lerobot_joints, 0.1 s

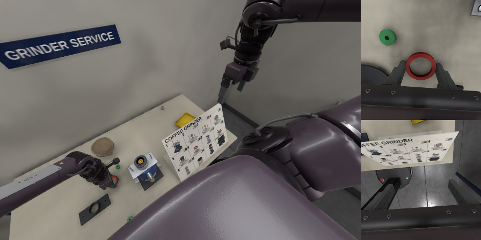R joints 28 140 -16 126 -77 46 112, 284 -427 463, 0 0 -100, 0 -100 0, 110. L joints 79 23 -124 76 -50 -2 -124, 480 150 13, 0 0 -100, -100 0 0, 59. Torso joints 806. Base. Camera 114 -49 752, 50 -39 -77, -62 -79 0
{"right_j1.pos": 28.2, "right_j2.pos": 140.4, "right_j3.pos": -16.0, "right_j4.pos": 126.1, "right_j5.pos": -76.6, "right_j6.pos": 46.5, "right_j7.pos": 111.7, "right_grip.pos": 100, "left_j1.pos": 78.8, "left_j2.pos": 22.8, "left_j3.pos": -124.2, "left_j4.pos": 76.4, "left_j5.pos": -50.3, "left_j6.pos": -1.8, "left_j7.pos": -123.8, "left_grip.pos": 53, "t1.pos": 805.8, "forward.pos": 0.0, "left.pos": 0.0, "turn_left.pos": 0.0}

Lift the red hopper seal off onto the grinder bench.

{"right_j1.pos": 28.2, "right_j2.pos": 140.4, "right_j3.pos": -16.0, "right_j4.pos": 126.1, "right_j5.pos": -76.6, "right_j6.pos": 46.5, "right_j7.pos": 111.7, "right_grip.pos": 100, "left_j1.pos": 78.6, "left_j2.pos": 22.7, "left_j3.pos": -124.2, "left_j4.pos": 76.2, "left_j5.pos": -50.3, "left_j6.pos": -1.9, "left_j7.pos": -123.8, "left_grip.pos": 71, "t1.pos": 805.6, "forward.pos": 0.1, "left.pos": -0.1, "turn_left.pos": 0.0}
